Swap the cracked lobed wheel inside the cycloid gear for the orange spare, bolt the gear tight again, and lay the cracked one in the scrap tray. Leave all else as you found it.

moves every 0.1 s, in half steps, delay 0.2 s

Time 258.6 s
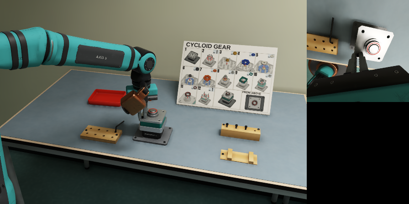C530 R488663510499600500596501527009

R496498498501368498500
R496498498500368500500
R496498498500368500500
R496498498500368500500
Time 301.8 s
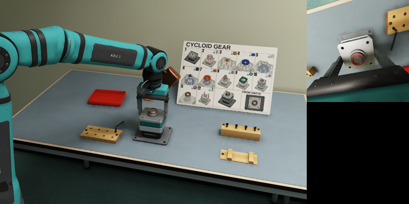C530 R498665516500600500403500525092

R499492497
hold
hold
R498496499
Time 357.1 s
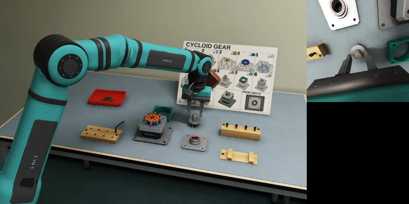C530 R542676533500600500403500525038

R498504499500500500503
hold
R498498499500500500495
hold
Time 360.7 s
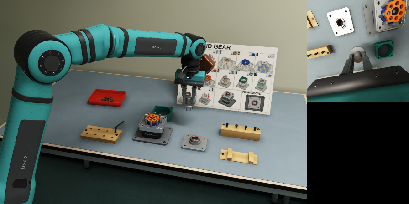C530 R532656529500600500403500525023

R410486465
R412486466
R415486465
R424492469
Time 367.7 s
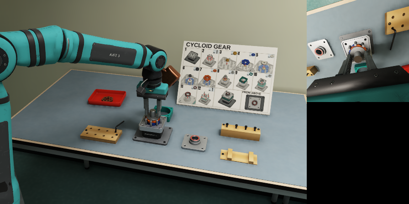C530 R498663515500600500403500525036

R497488501500500500505
R498478504500500500519
R502466510
R505464522500500500522
R512472550
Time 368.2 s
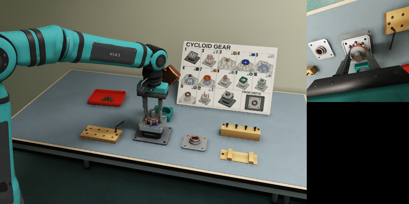C530 R498662516500600500403500525055

R519484579500500500523
R525496598
R527504603
R526524591
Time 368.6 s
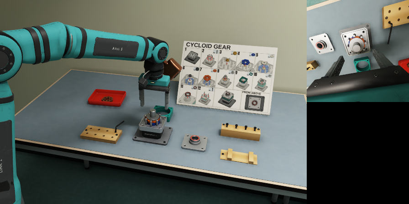C530 R500657523500600500403500525098

R523544579
R519560568
R517566563
R514566555501500498504
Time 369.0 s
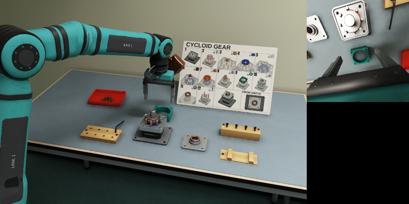C530 R505661539500600499403500525099

R512562545
R507554528503500499497
R500546513
R497540503
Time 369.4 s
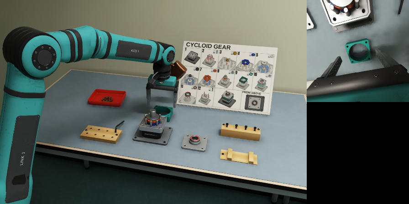C530 R508673549500600499403500525103

R496538498500500500500
R497532497
R497524497
R499512497
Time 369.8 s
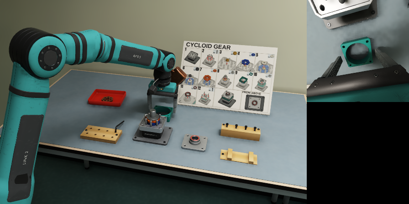C530 R508681551500600500403500525100

hold
R498500499
hold
hold
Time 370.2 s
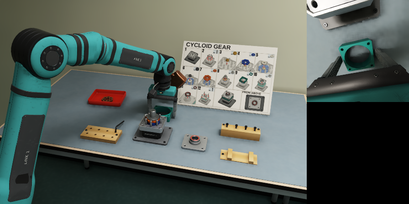C530 R508684551500600500403500525100

hold
R498496499500500500494
hold
hold
hold
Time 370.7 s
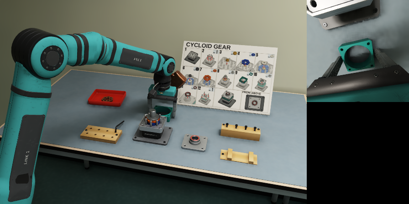C530 R508684551500600500403500525094

R497496497500500500472
hold
R499498497
hold
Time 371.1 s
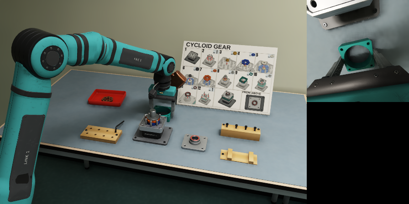C530 R508684551500600500403500525084

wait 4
R498488499
R498476499
R496460500
R496446500
R495426496
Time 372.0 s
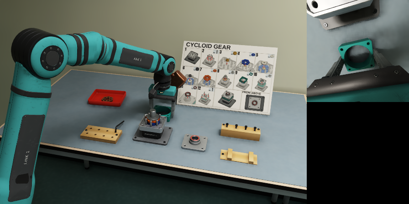C530 R508683551500600500403500525084

R495410491
R496396485
R496394480
R490402469
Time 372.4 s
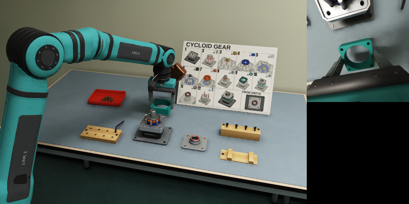C530 R507673550500600500403500525084

R484416458
R478438437
R473456419
R473476410
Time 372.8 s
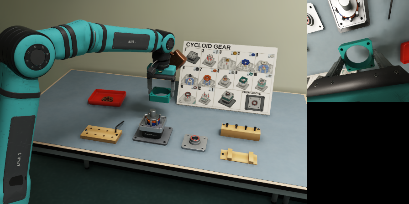C530 R506657546500600500403500525084

R474486409
R477494412
R477498417
R478500424
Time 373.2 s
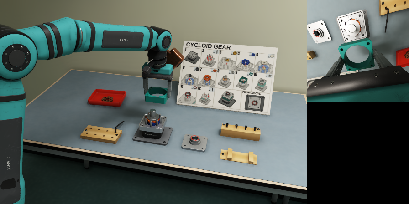C530 R502652532500600500403500525084

R480504434
R484514453
R490524473
R494530489
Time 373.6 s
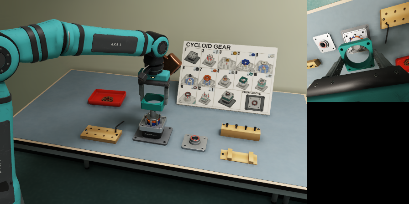C530 R499652519500600500403500525084

R497530497
R499524497
R499518497
R499512497
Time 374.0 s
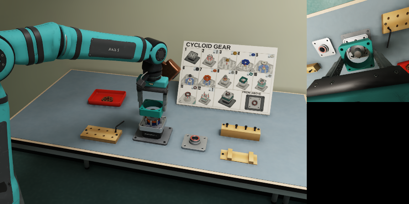C530 R498657516500600500403500525084

R498508499
R498504499
hold
hold
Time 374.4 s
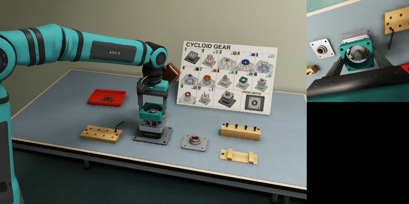C530 R498661516500600500403500525084

R498496499
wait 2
R498498499
R499500497
R499504497
R500508496
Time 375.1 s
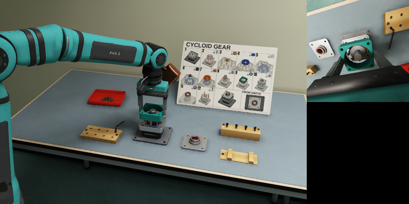C530 R498661516500600500403500525084

R499512497
R499516497
R499518497
R499518497
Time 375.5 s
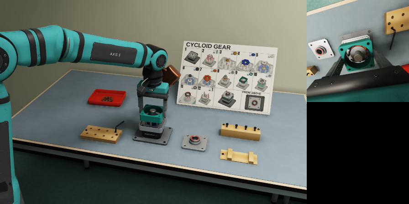C530 R498663516500600500403500525084

R498514499
R498508499
R498504499
hold
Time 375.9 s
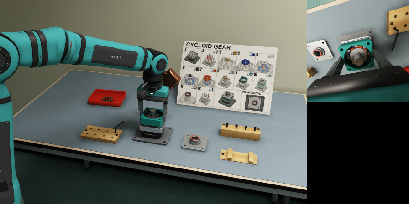C530 R498667515500600500403500525084

hold
R498496499
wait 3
R496498498
hold
hold
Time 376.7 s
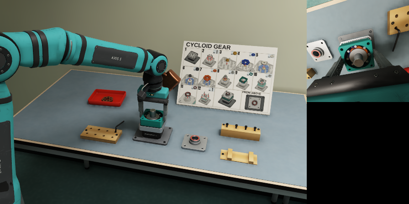C530 R498668516500600500403500525084

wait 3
R496498498
R496500498
hold
R498500499
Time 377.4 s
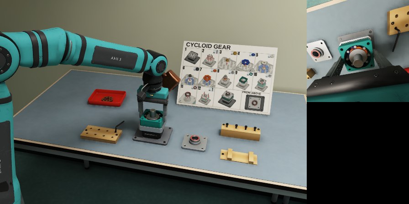C530 R498668516500600500403500525084

R498500499
R498502499
hold
hold
hold
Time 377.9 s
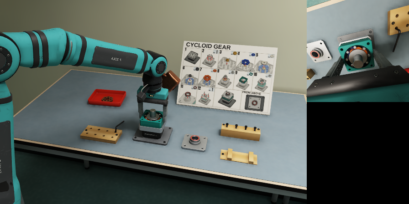C530 R498669516500600500403500525084

hold
R498496499501500498516
hold
hold
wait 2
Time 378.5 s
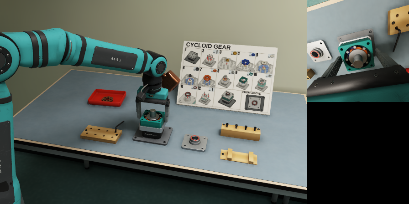C530 R498669516500600500403500526100

hold
R498484499
R498468499500500500504
R498446499
R502434496
R520436490
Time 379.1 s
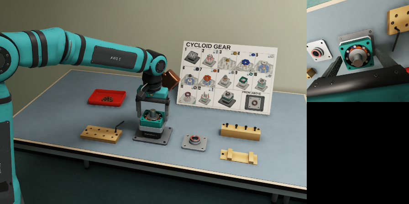C530 R498667516500600500403500526101

R541448482
R566466476
R580482471
R589496464
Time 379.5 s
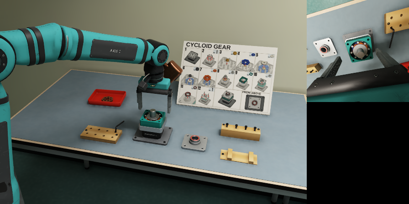C530 R501657514500600500403500526104

R595506460
R599510458
R601512458
R595516460
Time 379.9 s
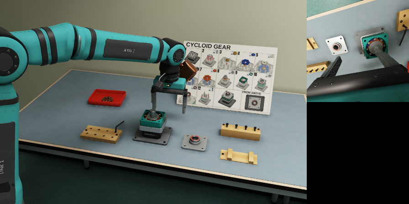C530 R516656509500600500403500525104

R587524465
R565546475
R541568484
R521586492
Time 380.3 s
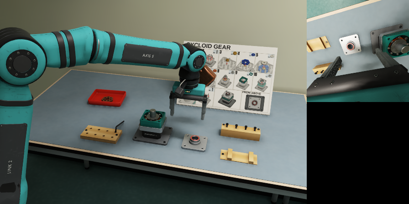C530 R532659503500600500403500525104

R511588494
R507574494
R502558496
R499542497
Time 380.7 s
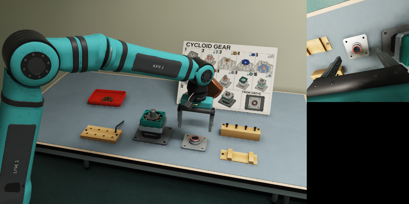C530 R538672501500600500403500525104

R498536499
R498530499
R501524498
hold
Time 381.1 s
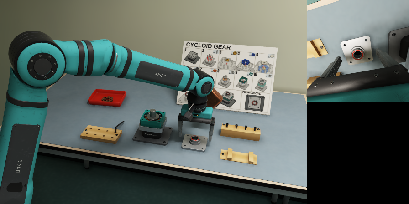C530 R539681501500600500403500526104

R499504497
hold
hold
hold
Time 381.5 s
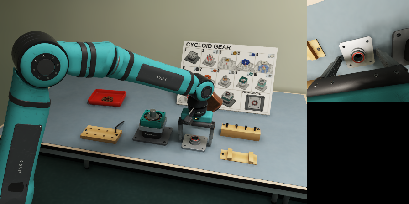C530 R539685501500600500403500526104

R498502499500500500503
R498506499500500500496
R498510499
R498508499
R498504499
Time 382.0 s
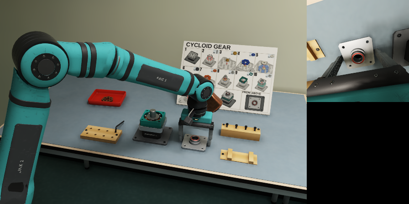C530 R539686501500600500403500526100

hold
hold
hold
R498496499500500500475
hold
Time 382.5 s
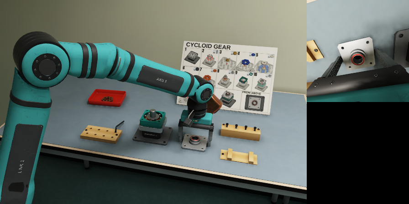C530 R539687501500600500403500526100

hold
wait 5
R496488498
R496478498
R498462499
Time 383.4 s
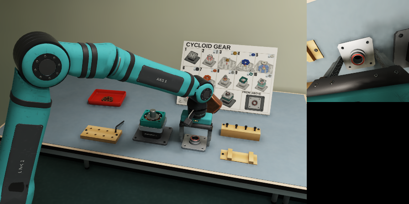C530 R539687501500600500403500526092

R498448499
R494426499
R488406501
R485392504
